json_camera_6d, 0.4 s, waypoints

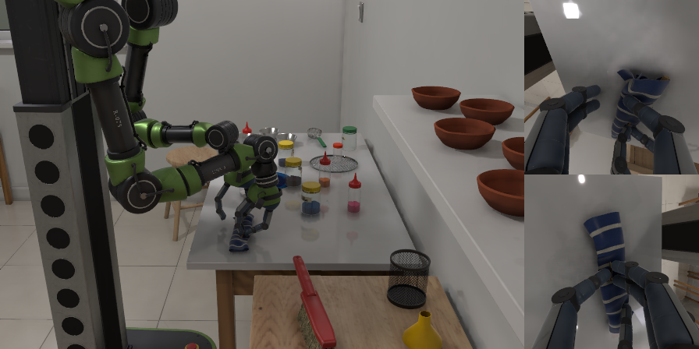R -46 151 1507, -46 84 30, -88 -47 -6, 1, tips 0 -10 145, 12 8 146, -12 8 146. L -88 119 1587, -20 98 7, 98 19 2, 32, tips 0 25 145, 12 -24 147, -12 -24 147. Base. Camera 728, -1 -93 -37
{"right": {"position": [-0.046, 0.151, 1.507], "rotation": [-0.087, 0.291, -0.953, -0.882, -0.467, -0.062], "gripper": 0.001, "thumb": [0.000, -0.010, 0.145], "index": [0.012, 0.008, 0.146], "middle": [-0.012, 0.008, 0.146]}, "left": {"position": [-0.088, 0.119, 1.587], "rotation": [-0.007, -0.068, 0.998, 0.981, 0.194, 0.021], "gripper": 0.032, "thumb": [0.000, 0.025, 0.145], "index": [0.012, -0.024, 0.147], "middle": [-0.012, -0.024, 0.147]}, "base": [0.000, 0.000, 0.000]}

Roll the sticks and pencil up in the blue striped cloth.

{"right": {"position": [-0.047, 0.138, 1.502], "rotation": [-0.087, 0.291, -0.953, -0.882, -0.468, -0.062], "gripper": 0.018, "thumb": [0.000, -0.019, 0.145], "index": [0.012, 0.017, 0.147], "middle": [-0.012, 0.017, 0.147]}, "left": {"position": [-0.088, 0.119, 1.587], "rotation": [-0.008, -0.068, 0.998, 0.981, 0.194, 0.021], "gripper": 0.032, "thumb": [0.000, 0.025, 0.146], "index": [0.012, -0.024, 0.147], "middle": [-0.012, -0.024, 0.147]}, "base": [0.000, 0.000, 0.000]}
